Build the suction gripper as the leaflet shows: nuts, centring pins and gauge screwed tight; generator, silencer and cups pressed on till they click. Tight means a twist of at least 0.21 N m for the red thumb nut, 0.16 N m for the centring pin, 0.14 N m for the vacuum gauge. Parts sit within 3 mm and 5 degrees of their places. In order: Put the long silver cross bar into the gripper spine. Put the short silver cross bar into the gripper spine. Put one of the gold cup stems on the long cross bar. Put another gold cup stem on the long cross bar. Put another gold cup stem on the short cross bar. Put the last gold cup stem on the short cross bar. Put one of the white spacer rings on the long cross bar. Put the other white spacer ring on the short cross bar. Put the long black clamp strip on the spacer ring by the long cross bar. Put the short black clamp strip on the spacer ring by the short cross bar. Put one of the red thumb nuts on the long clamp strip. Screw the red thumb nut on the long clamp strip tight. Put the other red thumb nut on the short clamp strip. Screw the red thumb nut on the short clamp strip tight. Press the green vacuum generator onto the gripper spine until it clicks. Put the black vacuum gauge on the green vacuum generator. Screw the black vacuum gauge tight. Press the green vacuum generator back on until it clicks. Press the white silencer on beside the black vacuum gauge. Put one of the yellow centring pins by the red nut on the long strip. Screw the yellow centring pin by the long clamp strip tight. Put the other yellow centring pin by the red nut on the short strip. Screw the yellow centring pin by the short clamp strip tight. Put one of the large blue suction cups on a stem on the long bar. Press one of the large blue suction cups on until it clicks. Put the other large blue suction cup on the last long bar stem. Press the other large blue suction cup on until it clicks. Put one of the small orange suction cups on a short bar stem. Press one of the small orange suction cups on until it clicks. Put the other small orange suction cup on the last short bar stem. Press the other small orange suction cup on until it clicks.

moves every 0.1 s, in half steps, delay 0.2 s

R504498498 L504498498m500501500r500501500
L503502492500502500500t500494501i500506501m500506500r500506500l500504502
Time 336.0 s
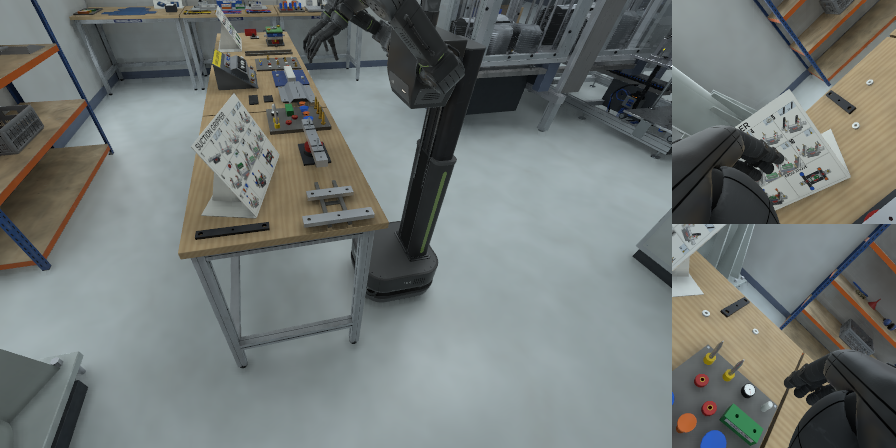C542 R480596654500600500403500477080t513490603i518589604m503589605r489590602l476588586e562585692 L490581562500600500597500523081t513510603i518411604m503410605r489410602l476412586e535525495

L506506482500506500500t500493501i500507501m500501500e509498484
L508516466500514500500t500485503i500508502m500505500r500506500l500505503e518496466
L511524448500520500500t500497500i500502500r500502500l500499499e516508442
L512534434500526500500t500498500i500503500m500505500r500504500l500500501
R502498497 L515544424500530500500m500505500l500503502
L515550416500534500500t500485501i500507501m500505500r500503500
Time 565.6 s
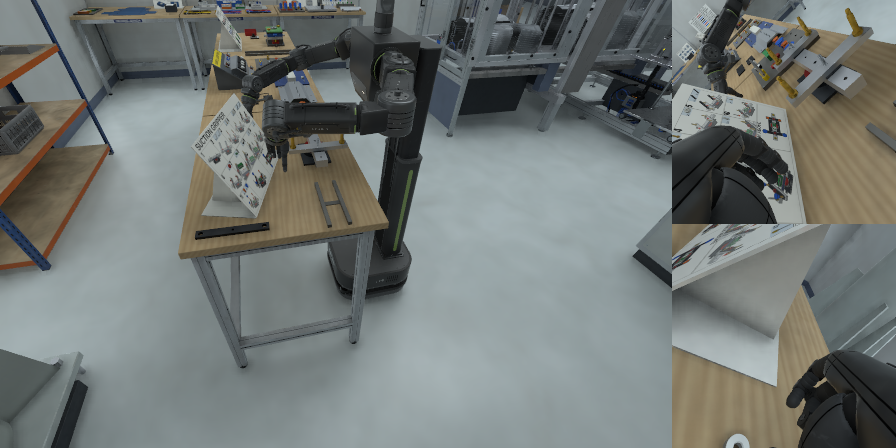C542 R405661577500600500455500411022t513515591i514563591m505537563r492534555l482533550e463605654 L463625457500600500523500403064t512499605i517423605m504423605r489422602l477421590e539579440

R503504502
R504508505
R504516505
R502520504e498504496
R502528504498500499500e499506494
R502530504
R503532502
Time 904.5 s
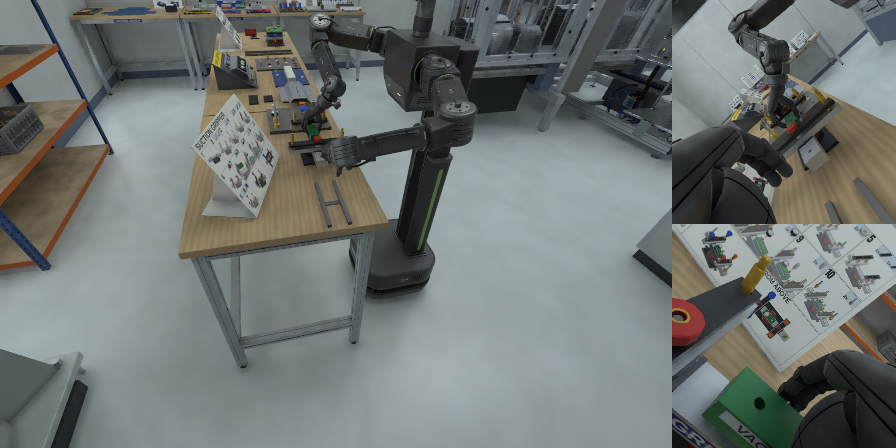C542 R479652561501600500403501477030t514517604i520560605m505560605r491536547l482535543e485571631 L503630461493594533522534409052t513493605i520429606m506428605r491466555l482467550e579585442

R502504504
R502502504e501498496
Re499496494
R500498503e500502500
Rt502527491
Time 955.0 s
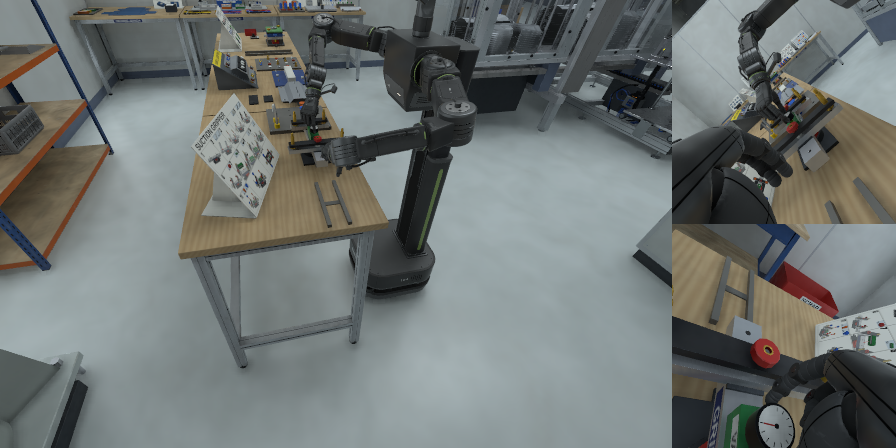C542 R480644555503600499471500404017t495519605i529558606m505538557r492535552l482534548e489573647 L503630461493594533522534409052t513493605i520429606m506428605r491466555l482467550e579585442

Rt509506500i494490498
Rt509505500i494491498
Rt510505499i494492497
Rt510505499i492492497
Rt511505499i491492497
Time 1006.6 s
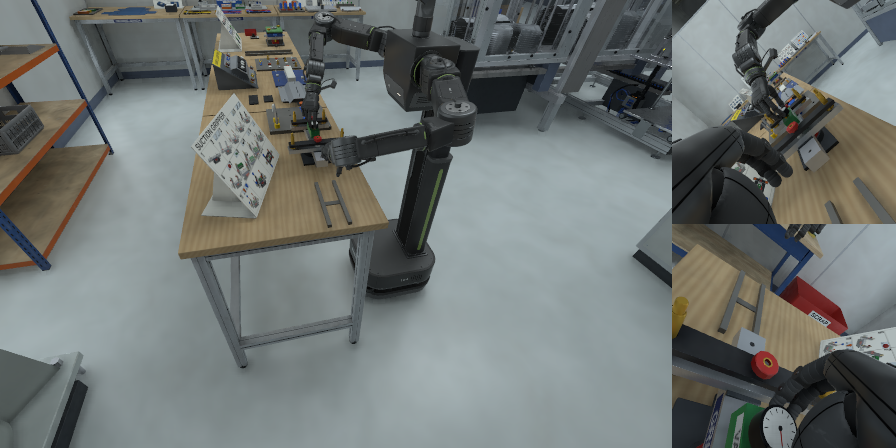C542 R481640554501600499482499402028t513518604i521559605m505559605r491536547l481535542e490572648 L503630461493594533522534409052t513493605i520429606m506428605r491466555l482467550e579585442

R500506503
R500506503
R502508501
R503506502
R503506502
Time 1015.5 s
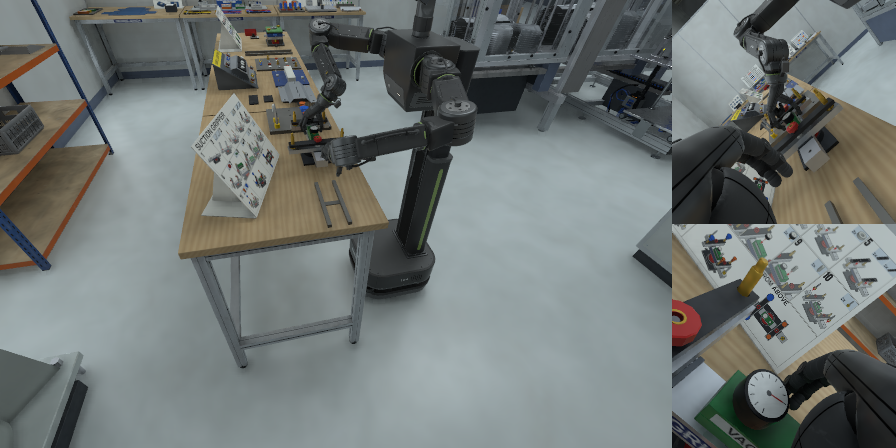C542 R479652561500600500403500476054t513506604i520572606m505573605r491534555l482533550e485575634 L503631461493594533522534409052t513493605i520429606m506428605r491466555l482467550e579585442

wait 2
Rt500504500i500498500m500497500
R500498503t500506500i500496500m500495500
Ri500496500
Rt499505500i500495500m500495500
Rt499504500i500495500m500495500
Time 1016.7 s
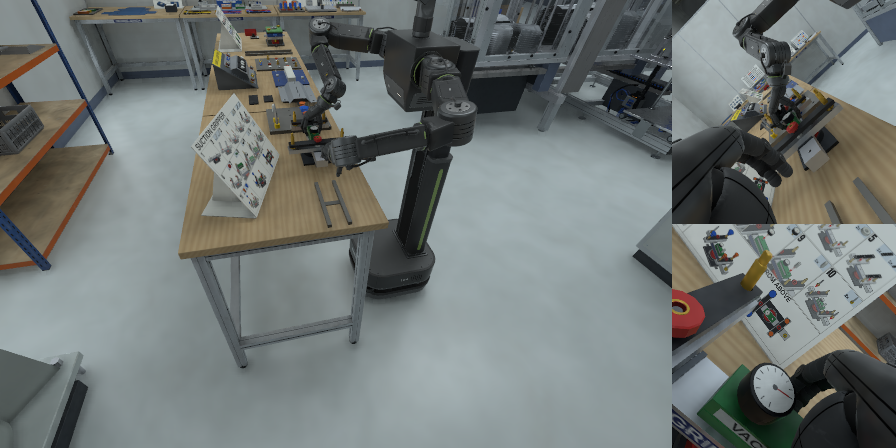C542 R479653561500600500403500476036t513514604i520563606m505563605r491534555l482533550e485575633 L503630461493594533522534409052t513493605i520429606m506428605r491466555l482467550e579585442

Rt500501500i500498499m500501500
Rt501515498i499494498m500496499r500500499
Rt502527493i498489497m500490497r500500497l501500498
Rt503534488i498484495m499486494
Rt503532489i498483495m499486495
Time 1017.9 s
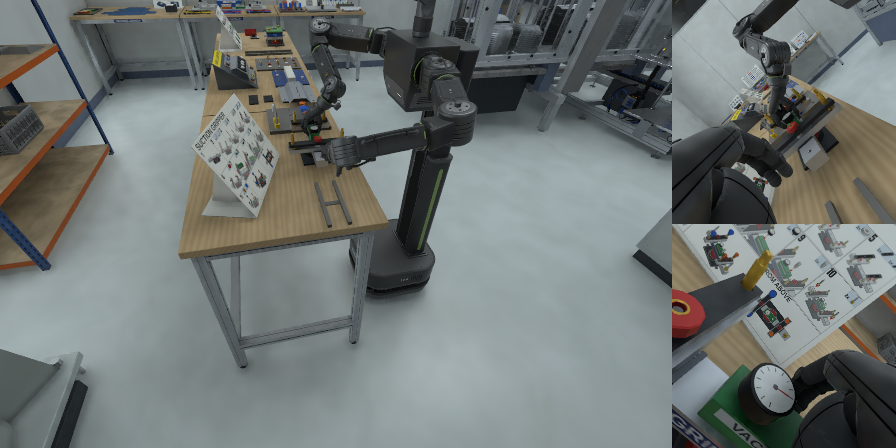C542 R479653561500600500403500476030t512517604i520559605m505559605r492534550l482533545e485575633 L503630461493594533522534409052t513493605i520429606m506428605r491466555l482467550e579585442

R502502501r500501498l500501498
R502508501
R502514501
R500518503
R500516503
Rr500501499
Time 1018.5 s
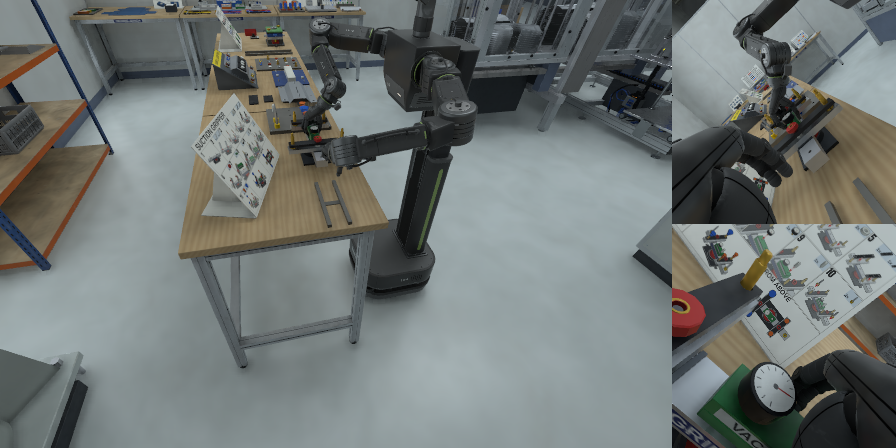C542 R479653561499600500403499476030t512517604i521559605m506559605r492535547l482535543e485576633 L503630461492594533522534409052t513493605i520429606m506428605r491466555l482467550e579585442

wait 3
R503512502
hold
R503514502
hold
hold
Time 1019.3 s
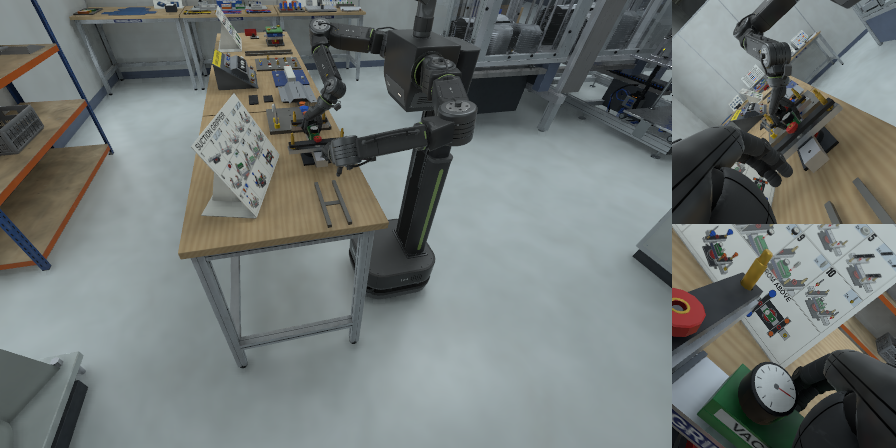C542 R479653561499600500403499476030t512516604i521559605m506559605r492536547l482535543e485576633 L503630461492594533522534409052t513493605i520429606m506428605r491466555l482467550e579585442

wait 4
R502510504
R502508504
R502504504
R502502504
R502498504
R502496504
hold
hold
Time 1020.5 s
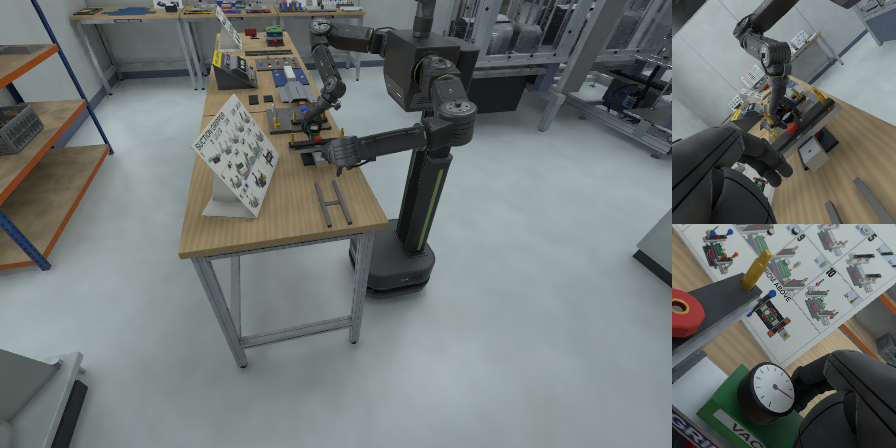C542 R479653561500600500403500476030t513516604i521559605m506559605r492536547l482535543e485575634 L503630461493594533522534409052t513493605i520429606m506428605r491466555l482467550e579585442

hold
hold
hold
hold
hold
R500496503
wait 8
Rt501518496i498491498m499493497
R500498503t500501500i500499500m500499500
Rt500499500i500501500m500501500
Rt500499500i500502500m500502500
Rt500499500i500502500m500502500
R503500502t500498500i500503500m500503500
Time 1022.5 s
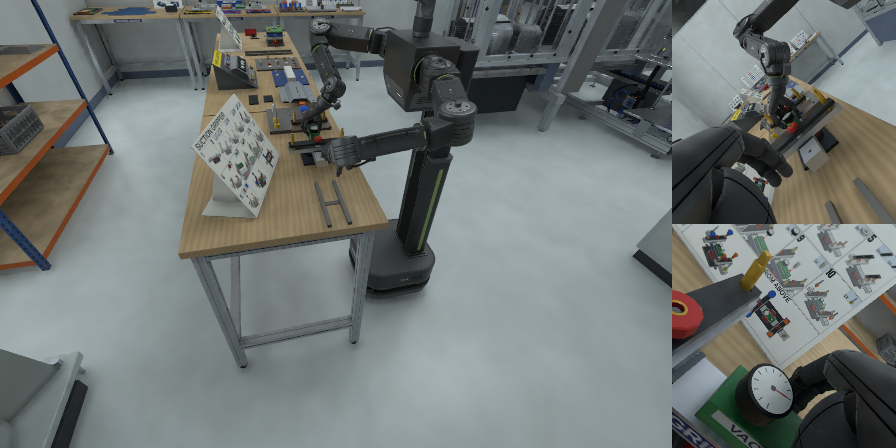C542 R478652561500600500403500476034t513513605i521560606m506560605r492536547l482535543e485575634 L503630461493594533522534409052t513493605i520429606m506428605r491466555l482467550e579585442

Rt500494500i500508500m500508500r500500502l500499503
Rt500492500i500511500m500511500r500499503
Rt500494500i499509500r500498506l500498505
Rt500497500
R500496503l500500503
R500488503r500500502l501500501
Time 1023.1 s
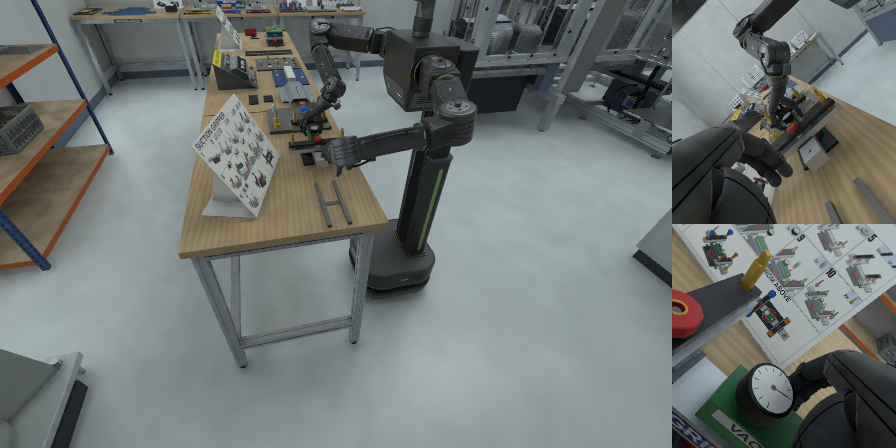C542 R478653561500600500403500476053t513506605i520572606m506572605r492534551l482533547e485575634 L503630461493594533522534409052t513493605i520429606m506428605r491466555l482467550e579585442

R502480501500498500500t500501500m499500500r500500503l501500502
R503472500500496500500r500500502
R504468498498490499500
R506468492498482499500e506474509
R507472488499472502500e506474509
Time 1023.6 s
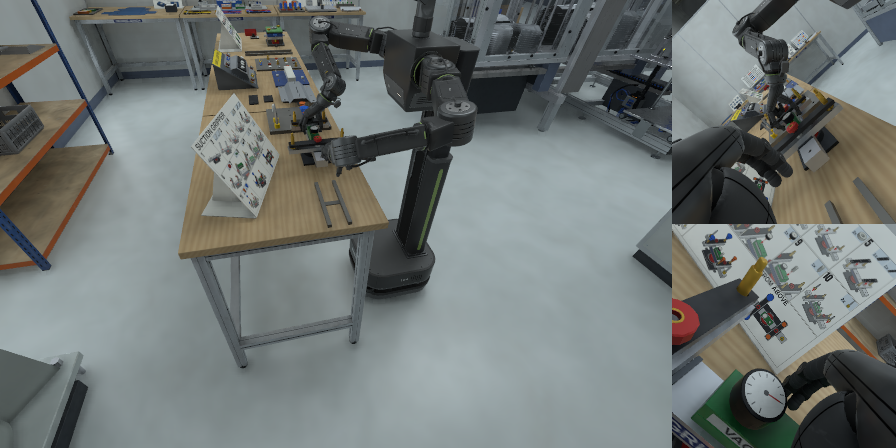C542 R478649561500600500403500475054t513506605i520572606m505573605r492534555l482533550e486573635 L503630461493594533522534409052t513493605i520429606m506428605r491466555l482467550e579585442

R510478483499464502500e504478508
R510484483500460500500
R510490483500460500500
R506496485500464500500
R504498488498468499500
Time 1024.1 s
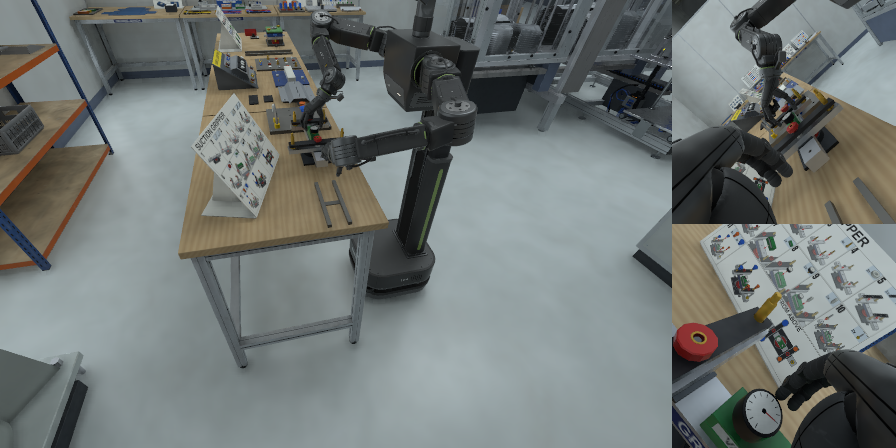C542 R480644558500600500412500453053t513506605i520572606m505573605r492534555l482533550e487568637 L503630461492594533522534409052t513493605i520429606m506428605r491466555l482467550e579585442

R503498492498472499500
R504498495498478499500
R504498498499486502500
R503500500
R502500501
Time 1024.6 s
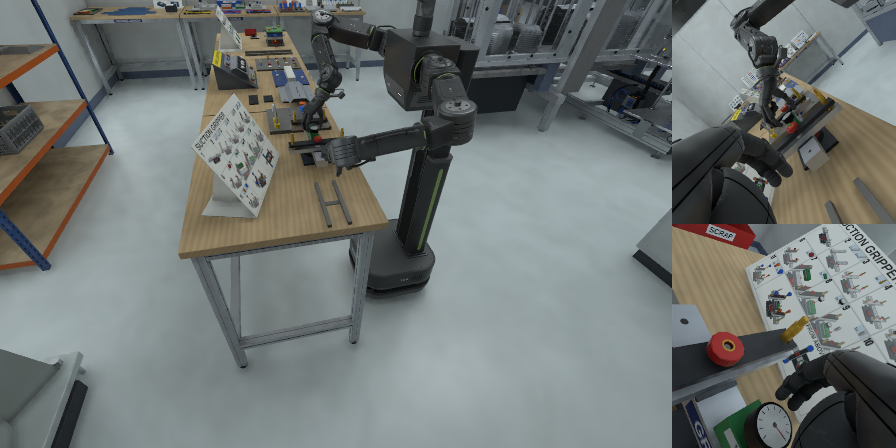C542 R481644555500600500424500435053t513506605i520572606m505573605r492534555l482533550e487568639 L503630461493594533522534409052t513493605i520429606m506428605r491466555l482467550e579585442

hold
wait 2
R503502502t500505500i500497500m500495500
hold
R504502501
Rt500501500i500501500m500499500
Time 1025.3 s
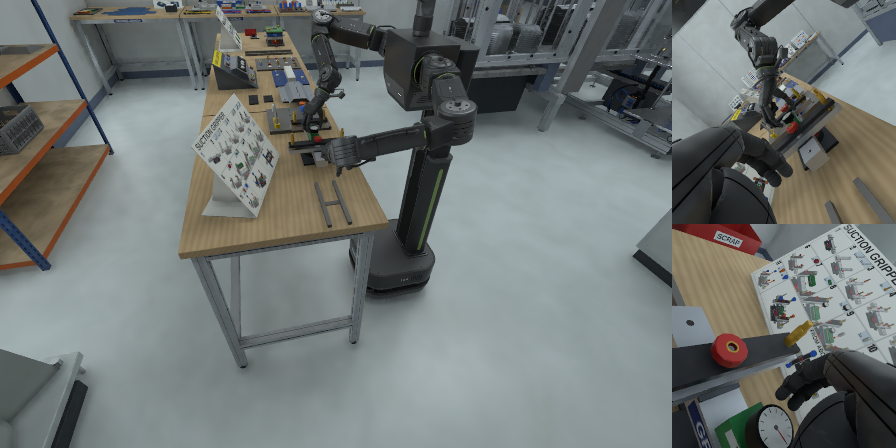C542 R481644555500600500425499434050t513508605i520571606m505570605r492534555l482533550e487568639 L503630461493594533522534409052t513493605i520429606m506428605r491466555l482467550e579585442

R502500501t500508499i500496499m500496499l500500499
Rt500501500i500499500m500499500l500500501
Rt500505500i500497500m500497500l500499500
Rt500497500m500502500l500500501
Ri500499500
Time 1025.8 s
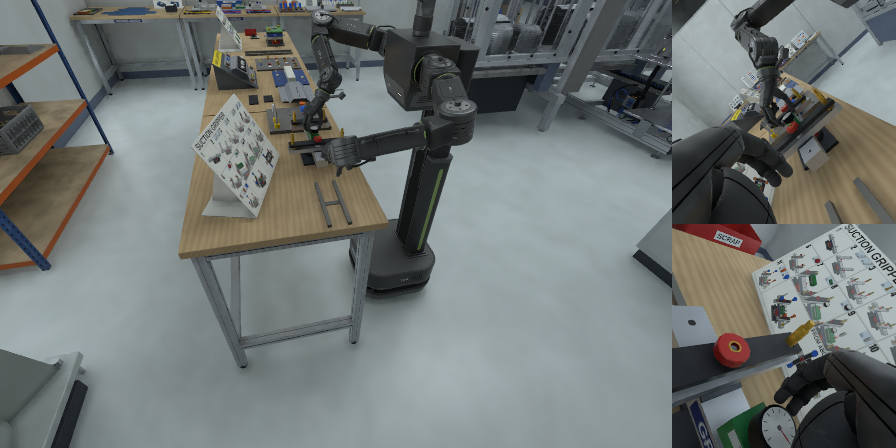C542 R481645555500600500425499434040t513514604i520567606m505566605r492534555l482532550e487568638 L503630461493594533522534409052t513493605i520429606m506428605r491466555l482467550e579585442

Rt500502500i500497500m500497500
Rt500505500i500495500
Rt500505500i500495500
Rt500504500i500494500m500495500
Rt500499500i500494500m500495500
Ri500499500
Rt500506499i500496499m500498499l500500499
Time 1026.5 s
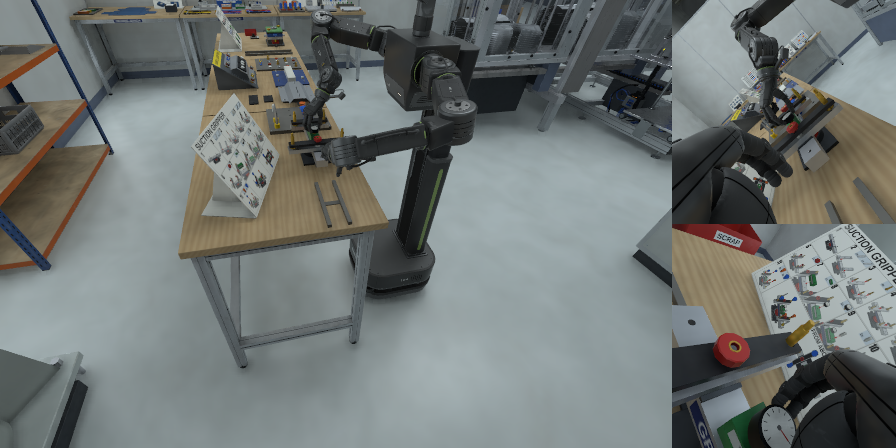C542 R481645554500600500425499434032t513516605i520561606m505561605r492534555l482533550e487568638 L503630461493594533522534409052t513493605i520429606m506428605r491466555l482467550e579585442

Rt501518496i499492498m500495498r500500498l500500498
Rt502524493i499488496m500490496l501500498
Rr500500497l501500498
Rt501522493i498486496m500488496l501500498
Rt501522494r500500498
Rt501523493r500500498l500500498
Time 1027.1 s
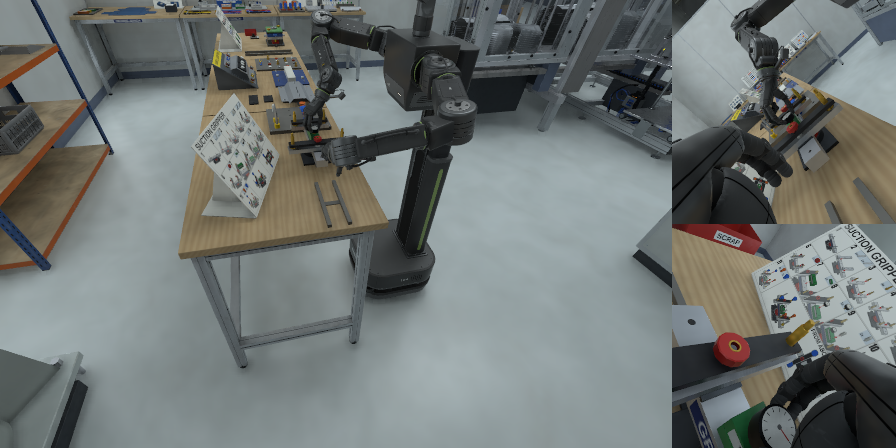C542 R481645554500600500425499434028t513518604i520560605m505560605r492534552l483533547e487569638 L503630461493594533522534409052t513493605i520429606m506428605r491466555l482467550e579585442

Rt501524493r500500498l500500498
Rt502525492r500500498
Ri498486497m500488496r500500498l500500498
Rt502526492r500501498
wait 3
R503500502i498485496r499501499l500501499
R503502502
R503504502
hold
hold
R503504502501504498500
R503504502501508498500
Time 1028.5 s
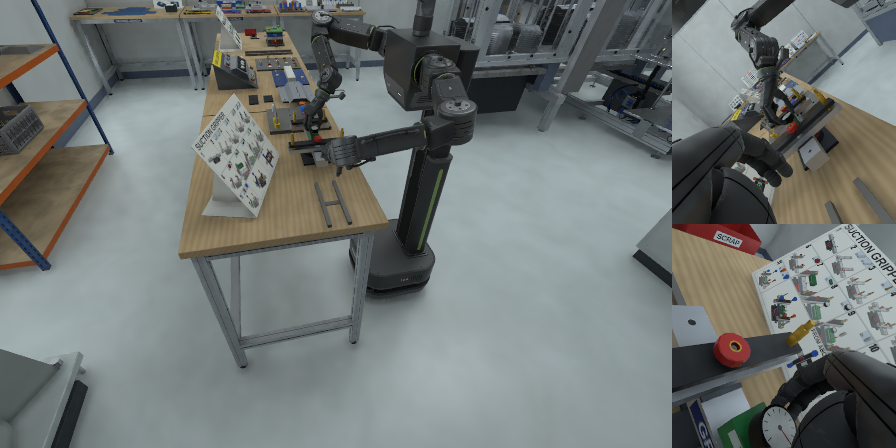C542 R481645554499600499425499434028t513519604i520560605m505560605r491535547l482534543e487569638 L503630461492594533522534409052t513493605i520429606m506428605r491466555l482467550e579585442

R503504502500510500500e498500489
R503504502500512500500
R503504502500512500500
R502504504500512500500
R502504504500512500500
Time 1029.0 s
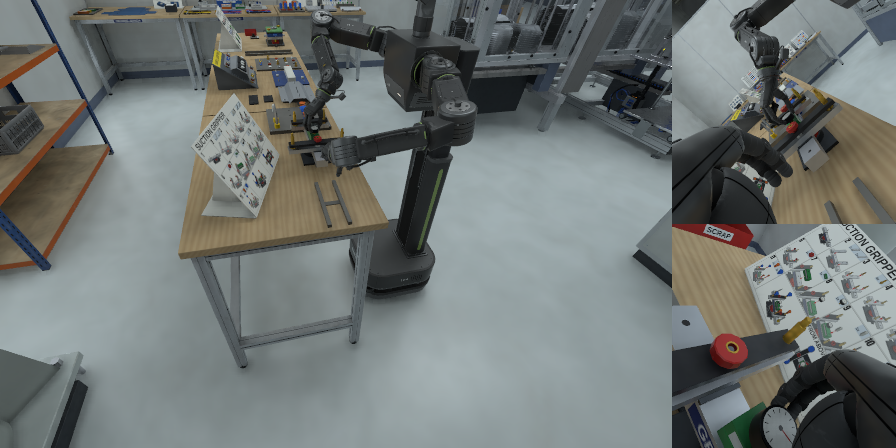C542 R481645554500600500420499439028t511519604i520560605m505560605r491535547l482534543e487569637 L503630461492594533522534409052t513493605i520429606m506428605r491466555l482467550e579585442

R502504504500512500500
R502504504500512500500
R502504504500512500500
hold
Rt507525492i498486496r500501499l500501499
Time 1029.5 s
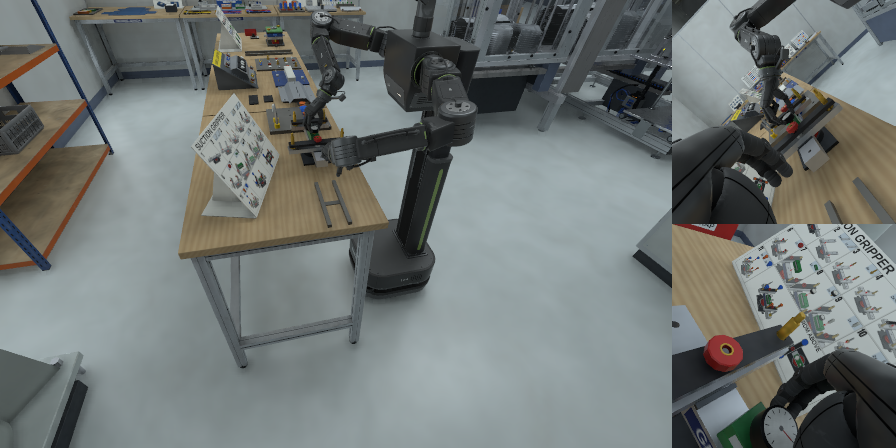C542 R481645554499600499416499446028t509519604i520559605m505560605r491535547l482534543e486569635 L503630461492594533522534409052t513493605i520429606m506428605r491466555l482467550e579585442

hold
Rt509525492
hold
hold
R502504504501504498500
R502504504501506498500
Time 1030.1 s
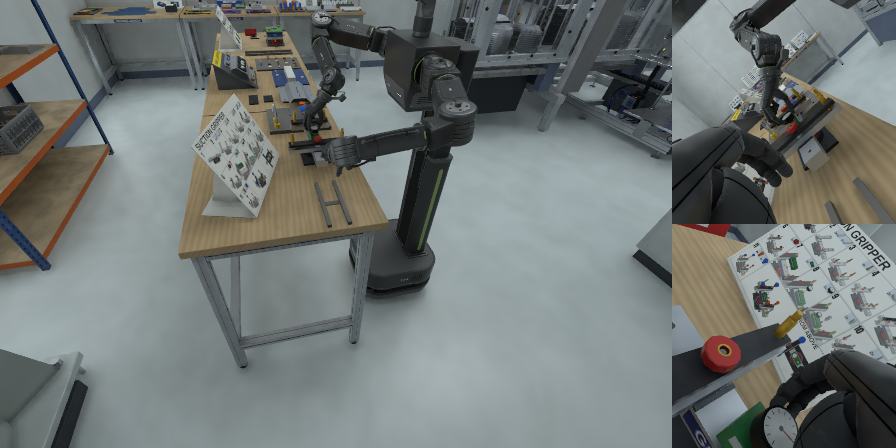C542 R481645554499600499415499447028t510519604i520559605m505560605r491536547l482535542e486570635 L503630461492594533522534409052t513493605i520429606m506428605r491466555l482467550e579585442

R502504504500508500500t509526491
R502504504500510500500
R502504504500510500500
hold
R502504504500506500500
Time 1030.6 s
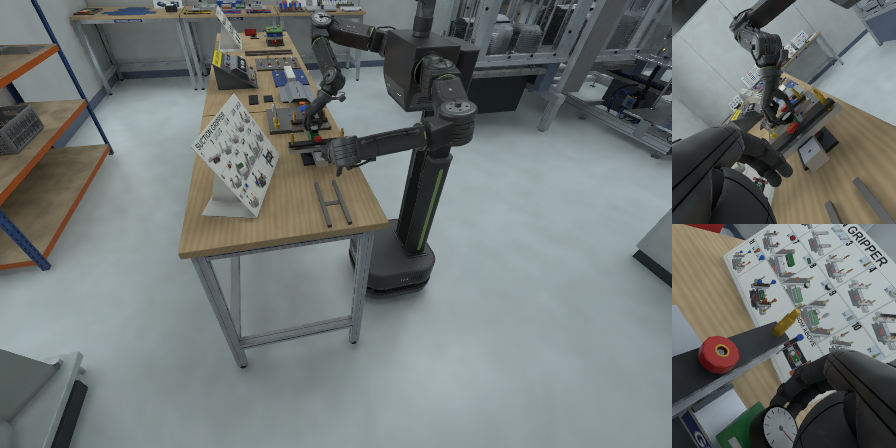C542 R481645554499600500413499451028t511519604i521559605m505560605r491536547l482535542e486570634 L503630461492594533522534409052t513493605i520429606m506428605r491466555l482467550e579585442

Rt510526492
hold
hold
hold
hold
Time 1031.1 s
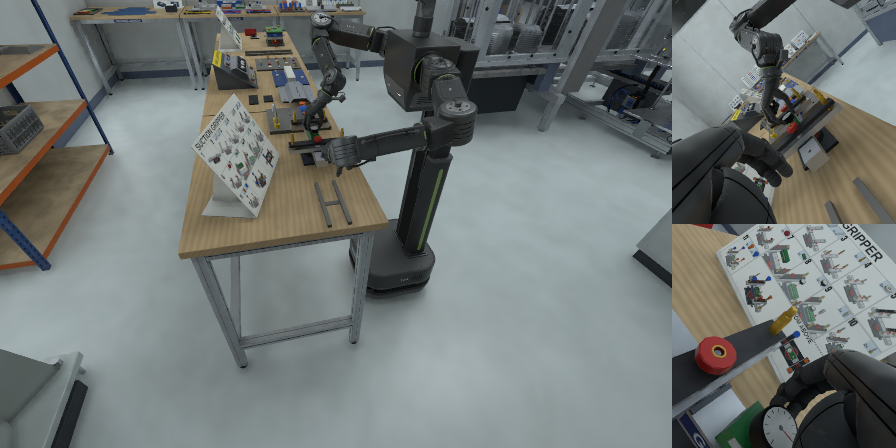C542 R481645554499600500412499453028t511519604i521559605m505560605r491536547l482535542e486570634 L503630461492594533522534409052t513493605i520429606m506428605r491466555l482467550e579585442

hold
Rt510526491i497485496
hold
hold
hold
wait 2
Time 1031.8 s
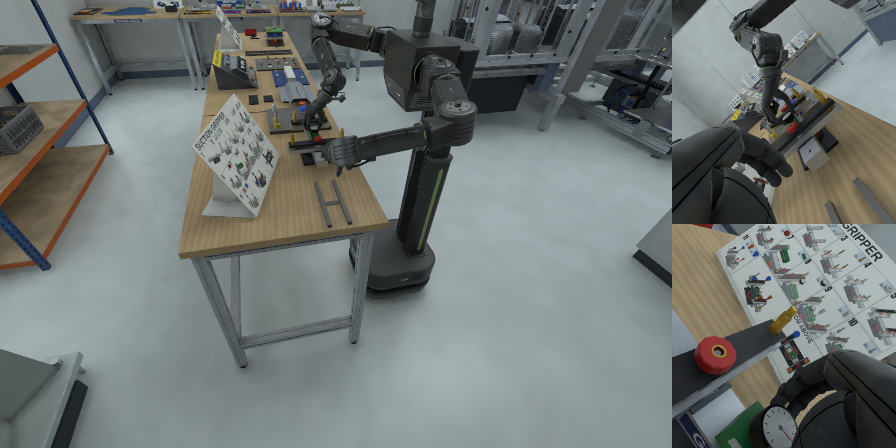C542 R481645554499600500412499453028t513519604i520559605m505560605r491536547l482535542e486570634 L503630461493594533522534409052t513493605i520429606m506428605r491466555l482467550e579585442

hold
R500500503500500500500
hold
hold
hold
R500500503500500500500
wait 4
Rt505515496i499492498m499493498
Rt500501500i500499500m500499500
Rt500499500i500501500m500501500
Rt500499500i500502500m501502500
R503500502t501499500i499502500m500502500
Rt501498500i500503500m500503500
Rt500492500i500507500m500508500r500500501l500500501
Rt500492500i500508500m500509500r500498505l501498504
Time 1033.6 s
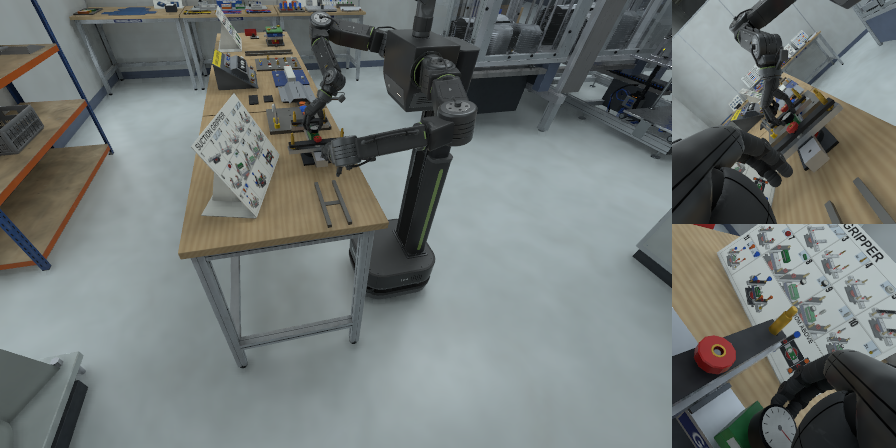C542 R481645554499600500412499453034t513516605i520562606m505563605r491536547l482535542e486570634 L503630461493594533522534409052t513493605i520429606m506428605r491466555l482467550e579585442

Rt499494500m500506500r500499504l500499503
Rr500499506l501499505
hold
Rr500499504l501499503
Rr500500502l500499502
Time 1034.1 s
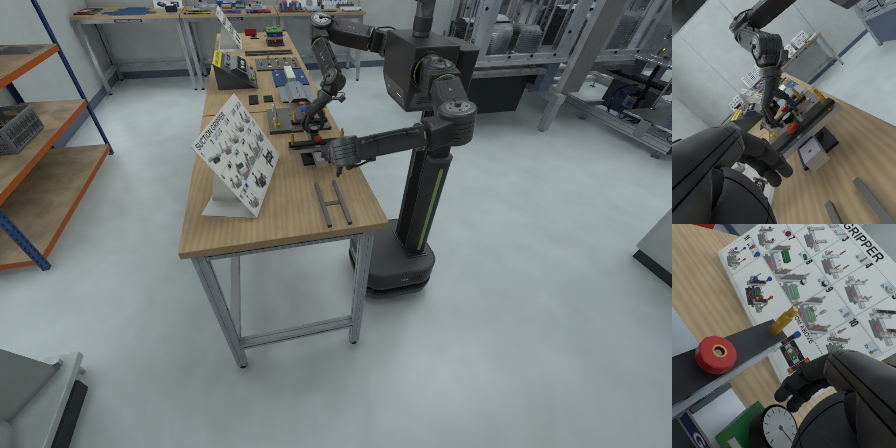C542 R481645554499600500412499453049t513508605i520570606m505570605r491534553l482533548e486570634 L503630461493594533522534409052t513493605i520429606m506428605r491466555l482467550e579585442

Rl500500501
Rr500500501l500500501
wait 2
R500484503500502500500
R500468503500504500500
R500452503
R500446510
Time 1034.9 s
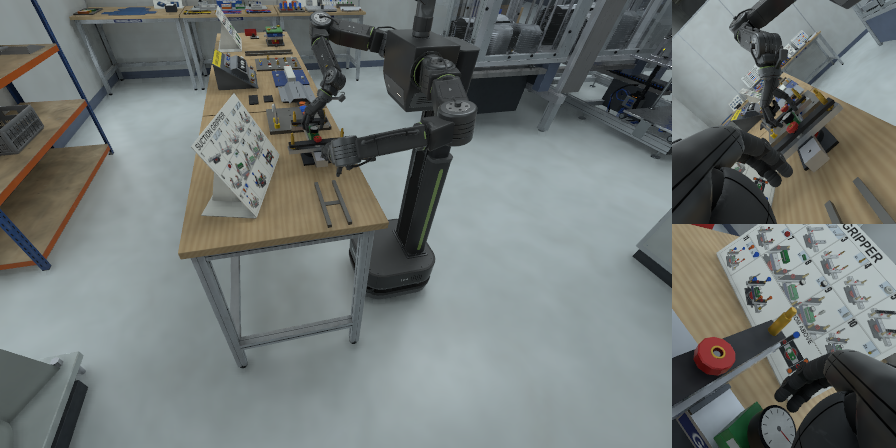C542 R481643554499600500411499454050t513508605i520570606m505570605r491534556l482533550e486569634 L503630461493594533522534409052t513493605i520429606m506428605r491466555l482467550e579585442

R493448540498498499500e519466552
R484456575e531472588
R476470605500496497500e544484618
R474482618e554498625
R474490621
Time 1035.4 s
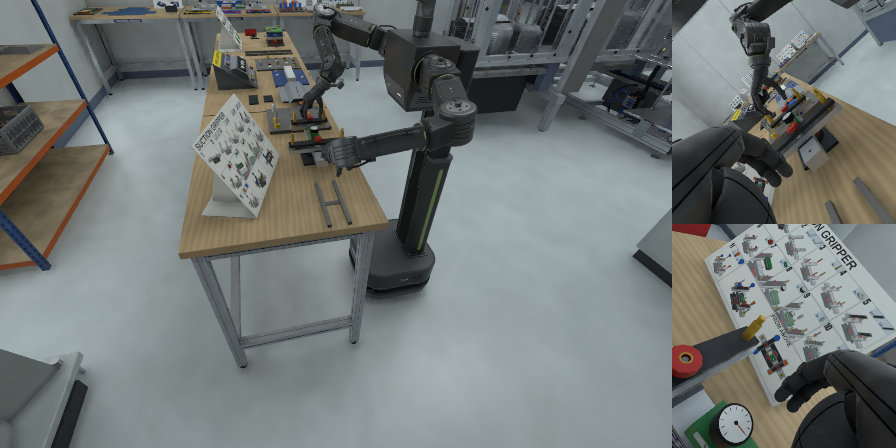C542 R478633564500600499412500453050t513508605i520570606m505570605r491534556l482533550e491563647 L503631461493594533522534409052t513493605i520429606m506428605r491466555l482467550e579585442

R475494616
R474496611
R471498608
R471498608e580542590
R471498608
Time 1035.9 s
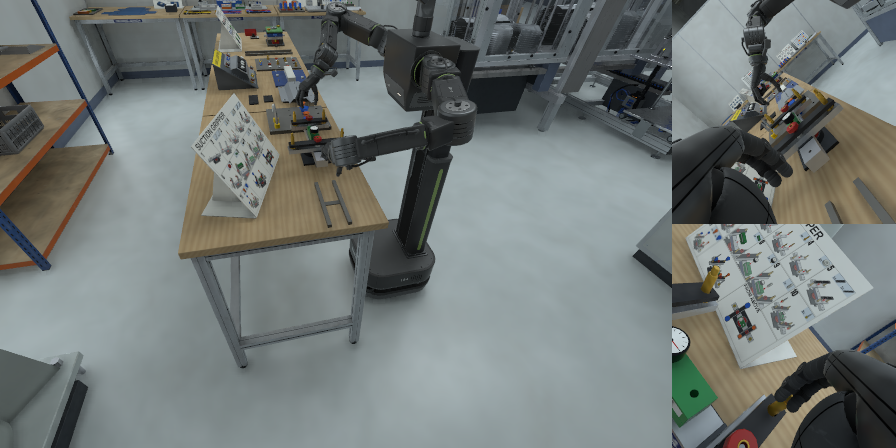C542 R472631589501600499412500452050t513508605i520570606m505570605r491534556l482533550e506567673 L503630461492594533522534409052t513493605i520429606m506428605r491466555l482467550e579585442

R470500607
R466502602
R460506600
R454510601
R449514602
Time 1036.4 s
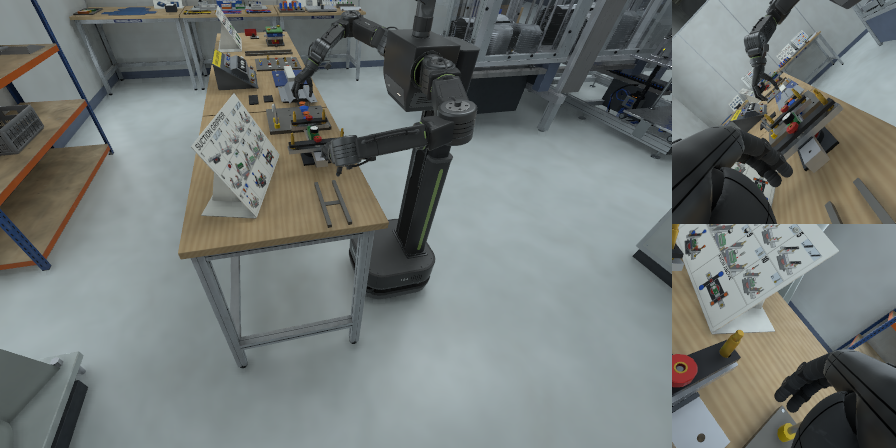C542 R465632611501600499412500452050t513508605i520570606m505570605r491534556l482533550e523576687 L503630461492594533522534409052t513493605i520429606m506428605r491466555l482467550e579585442

R447518600
R443522600
R441524596
R439528592
R437530588
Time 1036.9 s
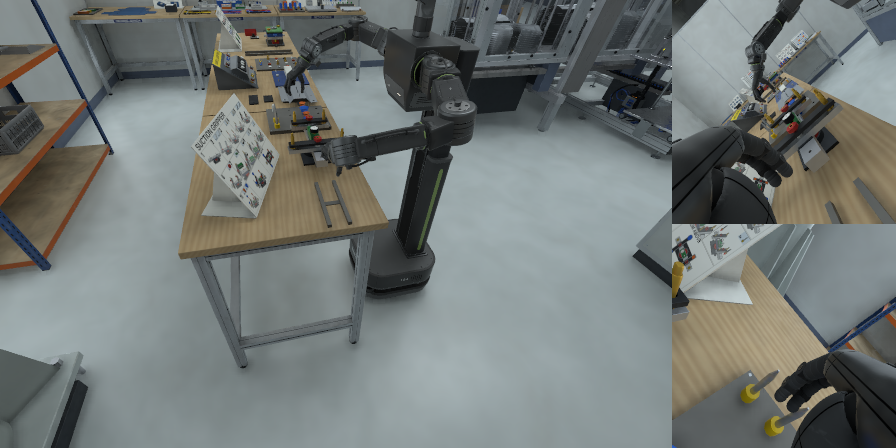C542 R453636633501600499412500452050t513508605i520570606m505570605r491534556l482533550e530580691 L503630461492594533522534409052t513493605i520429606m506428605r491466555l482467550e579585442

R436532585
R435534584
R428536583
R420540580
R417544570
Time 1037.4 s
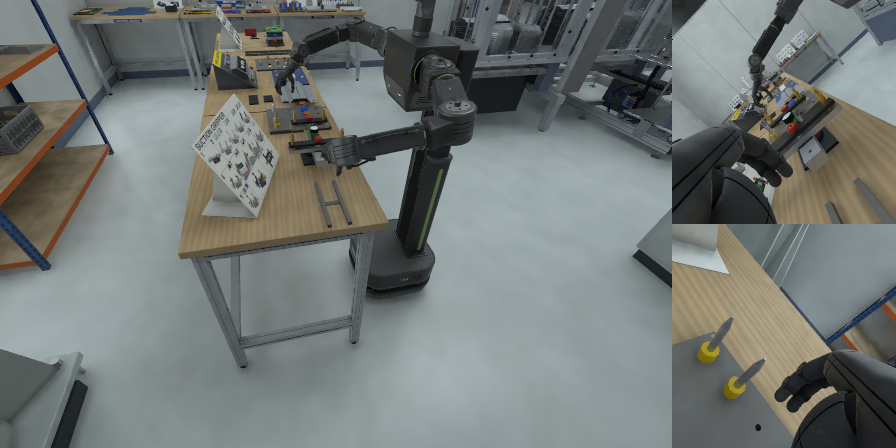C542 R439643651501600499412501452050t513508605i520570606m505570605r491534556l482533550e525580689 L503630461492594533522534409052t513493605i520429606m506428605r491466555l482467550e579585442

R422548557
R438552536
R457556518
R474552505
R486544499
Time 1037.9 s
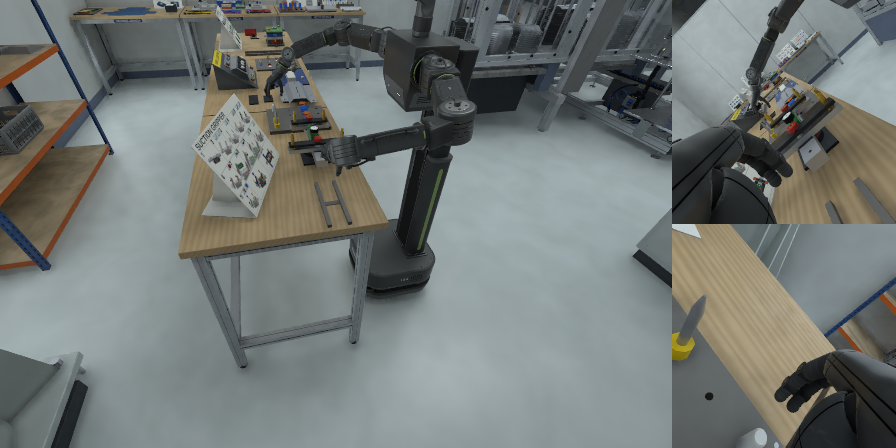C542 R423654663501600499412501452050t513508605i520570606m505570605r491534556l482533550e512584680 L502630461493594533522534409052t513493605i520429606m506428605r491466555l482467550e579585442

R494526498
R498512499
hold
hold
hold
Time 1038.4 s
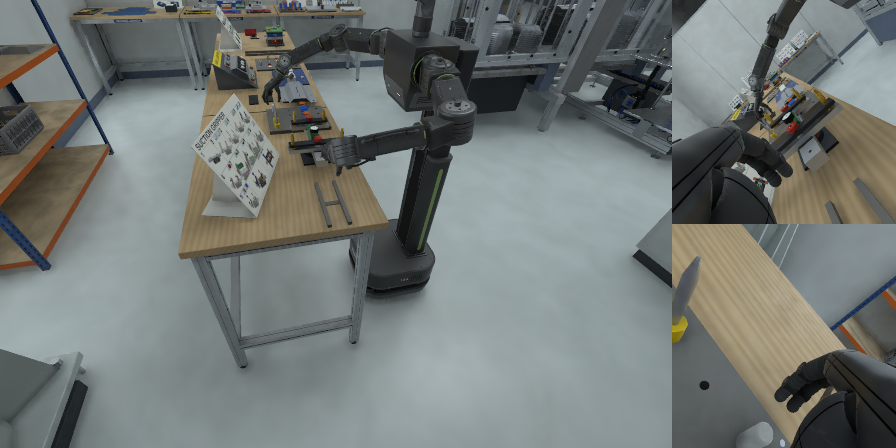C542 R421660663501600500412500452050t513508605i520570606m505570605r491534556l482533550e508588677 L503630461493594533522534409052t513493605i520429606m506428605r491466555l482467550e579585442

hold
hold
R502498497
hold
R502498497
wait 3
R503502500t500505500i500495500m500495500
